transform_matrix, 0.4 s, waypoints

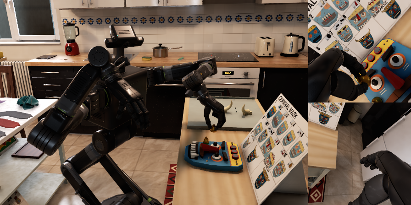R 380 -349 291, 0 0 -100, 100 0 0, 96, tips 15 -12 123, 21 106 124, 4 106 125, -13 107 122, -28 104 102. L 493 65 130, 0 1 -100, -99 -16 0, 14, tips 15 -32 125, 24 -61 126, 6 -62 126, -10 -42 56, -22 -41 51. Base. Camera 915 -985 651, -54 77 -34, 82 57 -3
right matrix: 0.003 1.000 0.004 0.380 1.000 -0.003 0.000 -0.349 0.000 0.004 -1.000 0.291; gripper: 0.096; thumb: 0.015 -0.012 0.123; index: 0.021 0.106 0.124; middle: 0.004 0.106 0.125; ring: -0.013 0.107 0.122; little: -0.028 0.104 0.102
left matrix: 0.160 -0.987 0.003 0.493 -0.987 -0.160 0.007 0.065 -0.006 -0.004 -1.000 0.130; gripper: 0.014; thumb: 0.015 -0.032 0.125; index: 0.024 -0.061 0.126; middle: 0.006 -0.062 0.126; ring: -0.010 -0.042 0.056; little: -0.022 -0.041 0.051
base: 0.000 0.000 0.000

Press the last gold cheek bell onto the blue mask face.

right matrix: 0.002 1.000 0.004 0.380 1.000 -0.002 0.000 -0.349 0.000 0.004 -1.000 0.291
left matrix: 0.178 -0.984 0.002 0.515 -0.984 -0.178 -0.002 -0.028 0.002 -0.002 -1.000 0.092; gripper: 0.000; thumb: 0.015 -0.042 0.122; index: 0.023 -0.056 0.124; middle: 0.006 -0.056 0.123; little: -0.021 -0.041 0.051
